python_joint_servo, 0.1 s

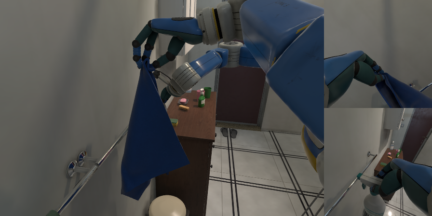R joints 86 35 -78 95 -133 109 -15, 649 -75 399, 56 8 -82, 14 -99 1, 18, tips 14 28 124, 18 61 125, 4 61 125. L joints 72 85 -37 137 48 -86 76, 542 227 628, 58 8 -81, -80 -11 -58, 2, tips 15 -37 124, 22 -52 126, 4 -55 124. Torso joints 783. Base. Camera 341 625 715, 35 -85 -39, -93 -38 -2
right.servo_j([1.492, 0.612, -1.362, 1.658, -2.316, 1.903, -0.265])
right.gripper.move(0.018)
right.move_thumb(0.014, 0.028, 0.124)
right.move_index(0.018, 0.061, 0.125)
right.move_middle(0.004, 0.061, 0.125)
left.servo_j([1.260, 1.492, -0.651, 2.392, 0.830, -1.494, 1.319])
left.gripper.move(0.002)
left.move_thumb(0.015, -0.037, 0.124)
left.move_index(0.022, -0.052, 0.126)
left.move_middle(0.004, -0.055, 0.124)
torso.move(0.783)
base.move(0.000, 0.000, 0.000)

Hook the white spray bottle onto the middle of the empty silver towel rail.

right.servo_j([1.587, 0.580, -1.451, 1.519, -2.240, 1.790, -0.290])
right.gripper.move(0.003)
right.move_thumb(0.018, 0.058, 0.113)
right.move_index(0.019, 0.041, 0.117)
right.move_middle(0.005, 0.053, 0.122)
left.servo_j([1.277, 1.495, -0.648, 2.384, 0.849, -1.497, 1.310])
left.gripper.move(0.000)
left.move_thumb(0.019, -0.065, 0.111)
left.move_index(0.018, -0.028, 0.114)
left.move_middle(0.005, -0.050, 0.121)
torso.move(0.776)
